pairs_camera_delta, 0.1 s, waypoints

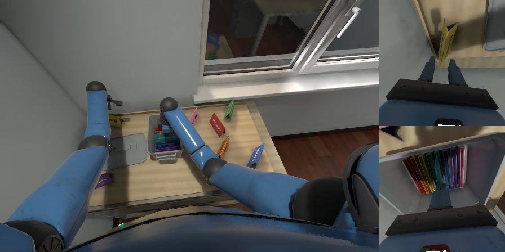R -122 42 837, -17 55 82, 12 83 -54, 1. L -475 -85 904, -27 35 90, -26 87 -42, 34. Base. Camera 855, 0 -54 -84

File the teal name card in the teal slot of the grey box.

R: position x=-1 y=+11 z=+18 rotation rx=+0.0 ry=-1.0 rz=-1.6 grip=-1 | L: position x=+1 y=+19 z=+28 rotation rx=-0.6 ry=+0.4 rz=+0.5 | base forward=+0 left=+0 turn_left=+0.0
